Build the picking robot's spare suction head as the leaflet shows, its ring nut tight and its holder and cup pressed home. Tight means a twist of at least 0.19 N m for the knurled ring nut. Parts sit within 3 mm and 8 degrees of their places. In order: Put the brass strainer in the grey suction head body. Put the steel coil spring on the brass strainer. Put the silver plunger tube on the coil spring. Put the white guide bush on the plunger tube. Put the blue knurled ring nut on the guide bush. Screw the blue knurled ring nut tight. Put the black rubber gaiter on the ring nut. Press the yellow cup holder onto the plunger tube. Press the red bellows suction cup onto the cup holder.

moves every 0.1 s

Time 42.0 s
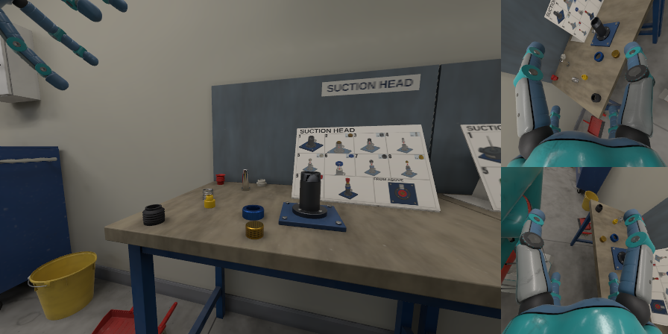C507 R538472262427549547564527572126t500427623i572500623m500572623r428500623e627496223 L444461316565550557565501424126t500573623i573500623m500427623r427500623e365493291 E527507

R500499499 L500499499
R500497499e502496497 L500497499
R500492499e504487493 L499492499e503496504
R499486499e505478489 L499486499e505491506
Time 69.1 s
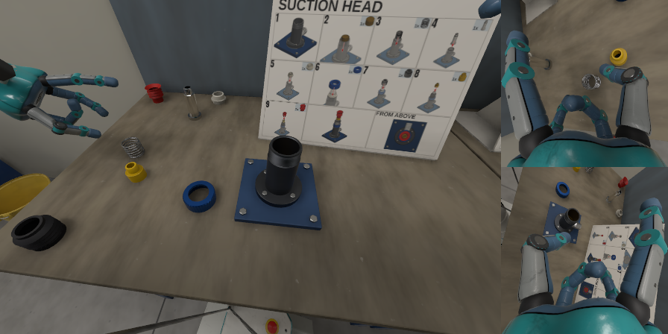C548 R546502292439570536551500586056t500465623i587500615m500534623r517500579e636458231 L424548325565573524535500406060t500537623i588500615m500463623r517500579e381530242 E516548

R499499500 L499531507500494501500e511509494
L503517504500496501500
L501505501
hold
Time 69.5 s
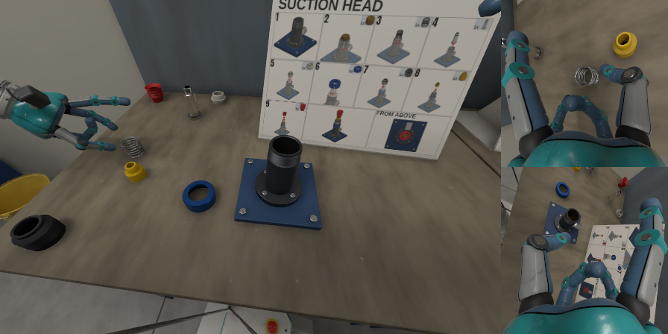C548 R545502292439570536551500586056t500465623i587500615m500534623r517500579e636458231 L424557328562573528540500409060t500537623i588500615m500463623r517500579e384532241 E516548

hold
L507507505
L513516509
L513520509
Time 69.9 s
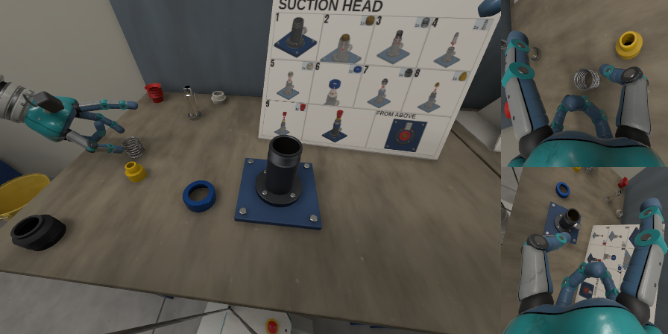C548 R545502292439570536551500586056t500465623i587500615m500534623r517500579e636458231 L427561330562573528540500408060t500537623i588500615m500463623r517500579e386533242 E516548

L509519505
L504511501
L501503500
hold
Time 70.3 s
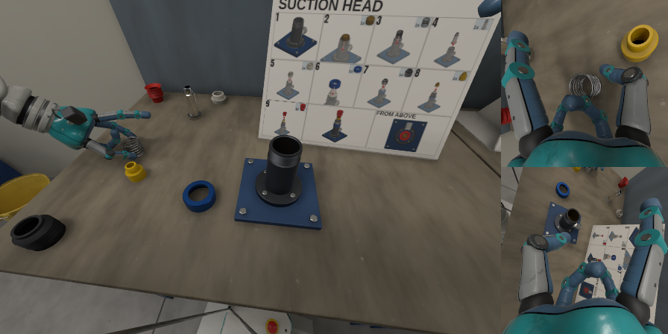C548 R545502292439570536551500586056t500465623i587500615m500534623r517500579e636458231 L429566331562573528540500408060t500537623i588500615m500463623r517500579e388534243 E516548

hold
hold
hold
Lt500488500m500506501
hold
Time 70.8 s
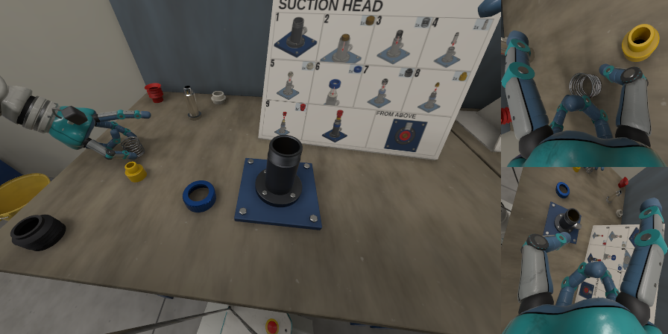C548 R545502292439570536551500586056t500465623i587500615m500534623r517500579e636458231 L429566331562573528540500409057t500535624i588500615m500464624r517500579e388534243 E516548

Lt500489500m500506501
Lm500507500
L500499499m500508500
Lm500508499
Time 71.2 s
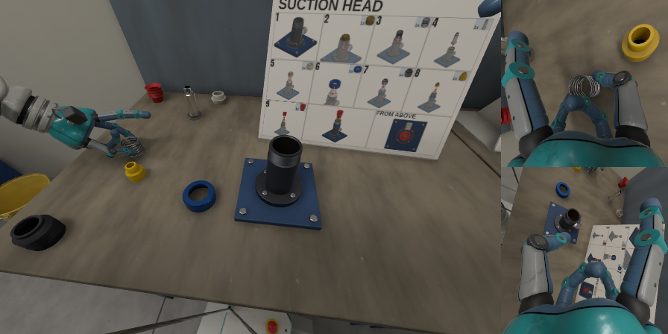C548 R545502292439570536551500586056t500465623i587500615m500534623r517500579e636458231 L429566331562573528540500409039t500524624i588500615m500472624r517500579e388534243 E516548

Lm500508499
Lm500506499
Lt500499499m500509498
Lt500497498m500510497
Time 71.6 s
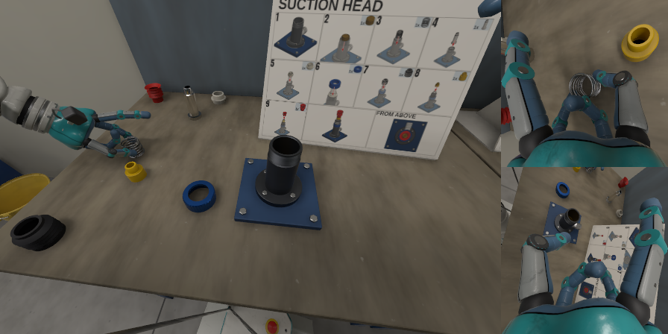C548 R545502292439570536551500586056t500465623i587500615m500534623r517500579e636458231 L429566331562573528540500409034t500525624i588500615m500478624r517500579e388534243 E516548

Lt500496498m500510496
Lt500493497m500511496
L500497500t500491497
L500492500t500489497m500510496
L499485500e499499502
